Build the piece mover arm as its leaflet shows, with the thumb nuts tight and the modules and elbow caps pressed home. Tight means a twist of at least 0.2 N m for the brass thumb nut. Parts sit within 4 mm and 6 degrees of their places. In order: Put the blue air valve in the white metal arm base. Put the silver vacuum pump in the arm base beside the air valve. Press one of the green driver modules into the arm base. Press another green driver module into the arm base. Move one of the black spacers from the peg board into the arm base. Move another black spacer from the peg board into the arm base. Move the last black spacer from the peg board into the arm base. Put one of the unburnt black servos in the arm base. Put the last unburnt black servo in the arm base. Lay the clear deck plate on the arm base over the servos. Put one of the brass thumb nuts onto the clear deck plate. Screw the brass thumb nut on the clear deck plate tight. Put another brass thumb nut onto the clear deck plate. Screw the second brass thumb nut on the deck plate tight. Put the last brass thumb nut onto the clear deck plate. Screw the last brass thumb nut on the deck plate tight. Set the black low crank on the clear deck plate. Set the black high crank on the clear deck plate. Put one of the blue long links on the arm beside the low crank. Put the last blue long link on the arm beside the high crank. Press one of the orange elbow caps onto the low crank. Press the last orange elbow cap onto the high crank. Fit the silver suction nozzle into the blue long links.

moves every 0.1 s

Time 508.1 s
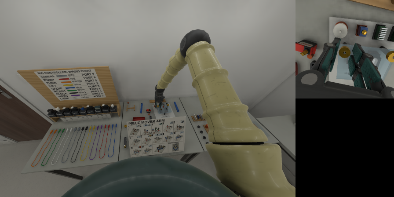C546 R526694416500600499600500501031e549533359 E495545

R500499500500490499500
R500499500500474500500
R500500500500464500500
R500500500500462500500
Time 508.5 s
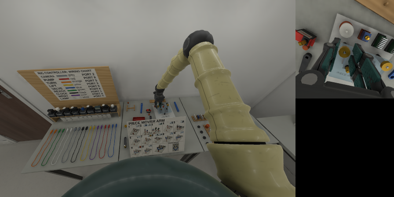C546 R526694416500600499594500534031e553534360 E495545

R500500500500461500500
R499500499500460500500
R499500499500470500500
R500500500500487500500
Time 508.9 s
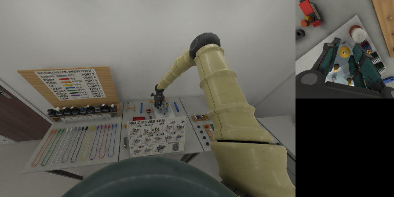C546 R526694416501600500563500578031e561536360 E495545

hold
hold
R500500500500500500486
hold
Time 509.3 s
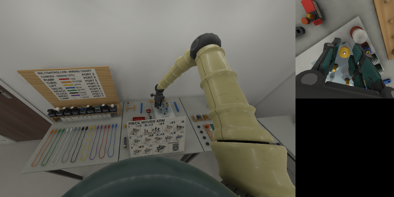C546 R526694416501600500561500579030e562536360 E495545

R500500500
hold
R500500500500500500493
hold
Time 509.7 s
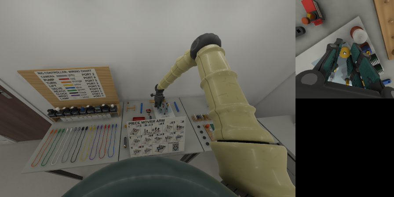C546 R526694416501600499560500580022e562536361 E495545

hold
R500500500501517500500
R500500500501534500500
R500500500500539500500
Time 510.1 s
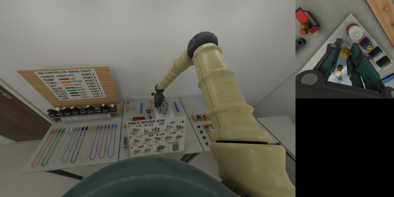C546 R526694416500600500583500556022e558535360 E495545

R500500500500539500500e481495499
R500500500500539500500
R500499500500537500500
R500499500500523499500
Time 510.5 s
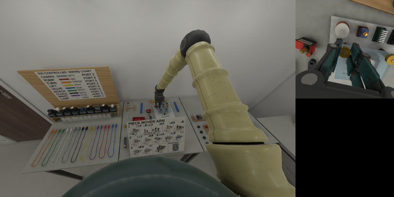C546 R526695416500600500600500504022e549533359 E495545

hold
R500499500500501500500
hold
hold
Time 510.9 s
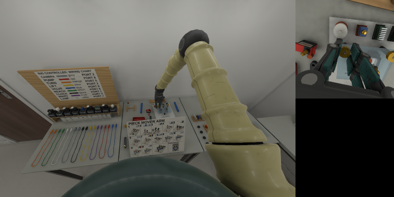C546 R526695416500600500600500501022e548533359 E495545

R500499500500499500515
R500499500500499500509
R500499500500500500500
hold
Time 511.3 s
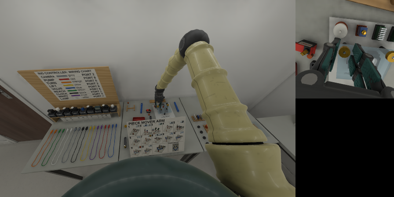C546 R526695416500600500600500501031e548533359 E495545

R499500499500491500500
R499500499500475500500
R501500499500464500500
R501500500500461500500
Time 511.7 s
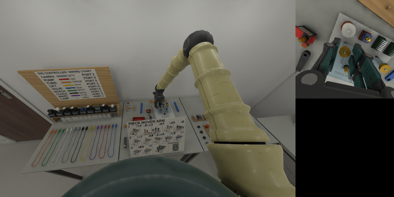C546 R526695416500600500591500540031e553534360 E495545

R500500500500461500500e525507502
R499500500500460500500
R500501500500470500500
R500500500500486500500
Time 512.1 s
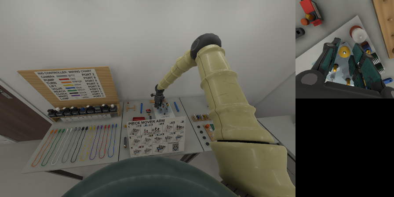C546 R526695416500600500561500579031e562536360 E495545

hold
hold
R500500499500501500486
R500500500
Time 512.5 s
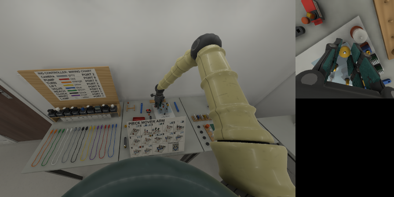C546 R526695416500600500561500580023e562537361 E495545

hold
R500500500
hold
R500500500500500500492
hold
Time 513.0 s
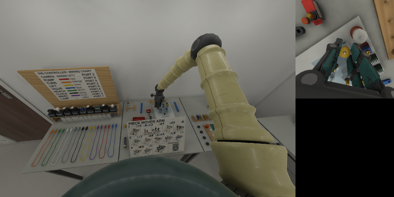C546 R526695416500600500561500579022e562537361 E495545

hold
R500500500500517500500
R500500500500533500500
R500500500500539500500
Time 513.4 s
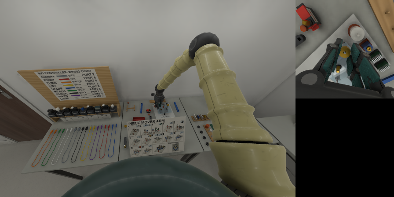C546 R526695416500600500573500568022e558535360 E495545

R500500500500540500500
R500500500500540499500
R500500500500537499500
R500500500500522500500
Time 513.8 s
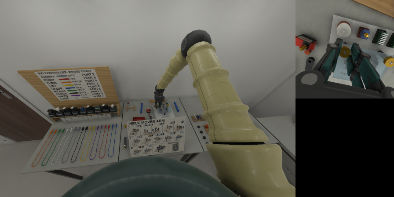C546 R526695416500600500600500508022e549533359 E495545

R500500500500507500500
hold
hold
hold
hold
